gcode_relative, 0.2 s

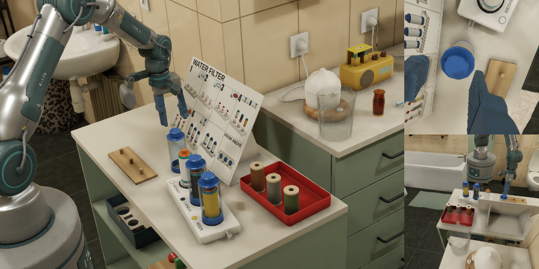R 424 456 969, 0 0 -100, -95 -31 0, 53. Base. Camera 394 -1164 1838, 7 86 -50, 99 -14 -10

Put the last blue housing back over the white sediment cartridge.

G91 G1 X1.0 Y1.2 Z-10.0
